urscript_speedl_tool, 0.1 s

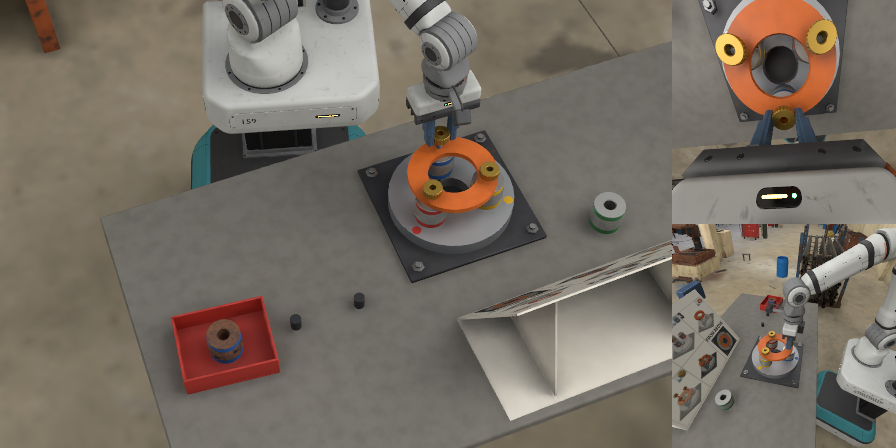R 140 1442 1158, 0 100 0, -95 0 -32, 29. Camera 1559, -2 83 56, 100 2 0

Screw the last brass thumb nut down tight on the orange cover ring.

speedl(in_tool([0.000, -0.001, 0.033, 0.00, 0.00, 0.00]), a=5)
rq_move(255)
